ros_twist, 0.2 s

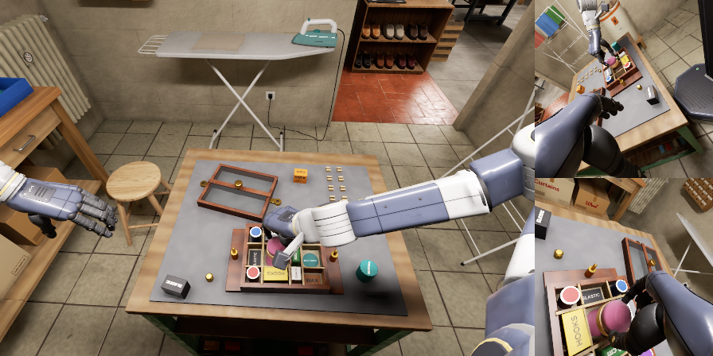R 421 -59 110, 0 0 -100, 79 62 0, 29, tips 15 16 124, 15 75 125, 7 45 62, -10 42 56, -22 42 51. L 430 365 210, 0 0 -100, 3 100 0, 96, tips 15 12 123, 21 -106 124, 4 -106 125, -13 -107 122, -28 -104 102. Base. Camera 113 -5 695, 67 -6 -74, -9 -100 0

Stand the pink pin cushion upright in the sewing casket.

right_twist: {linear: {x: -0.007, y: 0.017, z: -0.069}, angular: {x: 0.00, y: 0.00, z: 0.02}}
right_gripper: {position: 0.014}
right_thumb: {thumb_x: 0.000, thumb_y: 0.000, thumb_z: 0.000}
right_index: {index_x: 0.000, index_y: 0.000, index_z: 0.000}
right_middle: {middle_x: 0.000, middle_y: 0.000, middle_z: 0.000}
right_ring: {ring_x: 0.000, ring_y: 0.000, ring_z: 0.000}
right_little: {little_x: 0.000, little_y: 0.000, little_z: 0.000}
left_twist: {linear: {x: 0.000, y: 0.000, z: 0.000}, angular: {x: 0.00, y: 0.00, z: 0.00}}
left_gripper: {position: 0.096}
left_thumb: {thumb_x: 0.000, thumb_y: 0.000, thumb_z: 0.000}
left_index: {index_x: 0.000, index_y: 0.000, index_z: 0.000}
left_middle: {middle_x: 0.000, middle_y: 0.000, middle_z: 0.000}
left_ring: {ring_x: 0.000, ring_y: 0.000, ring_z: 0.000}
left_little: {little_x: 0.000, little_y: 0.000, little_z: 0.000}
cmd_vel: {linear: {x: 0.000, y: 0.000}, angular: {z: 0.00}}
